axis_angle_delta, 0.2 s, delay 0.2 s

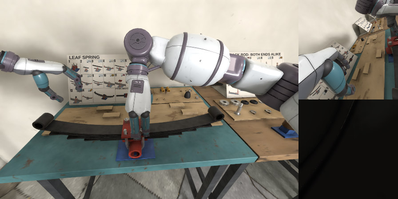R 541 -4 120, 3 -1 -100, -98 18 -3, 13, tips 22 40 153, 34 70 154, 10 76 155. L 718 298 170, 17 -20 -97, -63 73 -26, 57, tips 21 -19 153, 30 -97 155, 6 -96 155. Base. Head -4 31. Camera 270 -6 392, 85 -6 -52, -7 -100 0

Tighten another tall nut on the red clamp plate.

right position: 0.0 0.0 -0.2; rotation: 0.30 0.95 -0.08 0.2; gripper: 0.0; thumb: 0.0 0.9 -0.1; index: 0.0 -0.6 0.0; middle: 0.0 0.1 0.0
left position: 0.0 0.0 0.0; gripper: 5.7; thumb: 0.0 0.0 0.0; index: 0.0 0.0 0.0; middle: 0.0 0.0 0.0
base: 0.0 0.0 0.0
